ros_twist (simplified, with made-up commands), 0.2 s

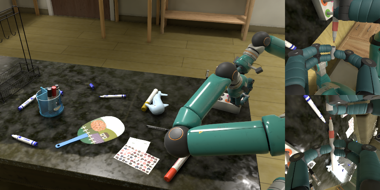R 532 5 628, 1 71 -71, 0 71 71, 3, tips 0 -10 129, 12 10 130, -12 10 130. L 450 -2 625, 0 -71 -71, 0 -71 71, 4, tips 0 11 128, 12 -10 129, -12 -10 129. Base. Camera -35 905 1277, 65 -51 -57, -62 -79 0

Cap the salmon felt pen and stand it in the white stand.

right_twist: {linear: {x: -0.023, y: 0.001, z: -0.008}, angular: {x: 0.00, y: 0.00, z: 0.00}}
right_gripper: {position: 0.000}
right_thumb: {thumb_x: 0.000, thumb_y: 0.000, thumb_z: 0.000}
right_index: {index_x: 0.000, index_y: 0.000, index_z: 0.000}
right_middle: {middle_x: 0.000, middle_y: 0.000, middle_z: 0.000}
left_twist: {linear: {x: 0.000, y: 0.000, z: 0.000}, angular: {x: 0.00, y: 0.00, z: 0.00}}
left_gripper: {position: 0.000}
left_thumb: {thumb_x: 0.000, thumb_y: 0.000, thumb_z: 0.000}
left_index: {index_x: 0.000, index_y: 0.000, index_z: 0.000}
left_middle: {middle_x: 0.000, middle_y: 0.000, middle_z: 0.000}
cmd_vel: {linear: {x: 0.000, y: 0.000}, angular: {z: 0.00}}
